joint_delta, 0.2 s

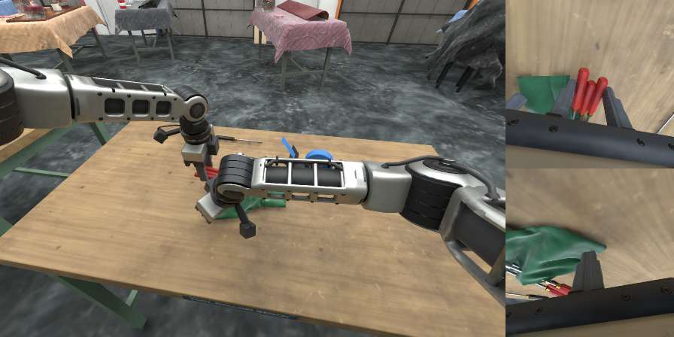R joints 70 8 -91 92 51 -67 39, 442 109 888, 33 32 -89, -76 65 -5, 0. L joints 96 25 -117 73 99 -65 -49, 554 154 913, 9 -1 -100, 99 -8 9, 41. Torso joints 445. Base. Camera 123 4 1324, 73 3 -68, 5 -100 0

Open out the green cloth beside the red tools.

R475493503499444512570501 L489486511458525473467493 B500500500
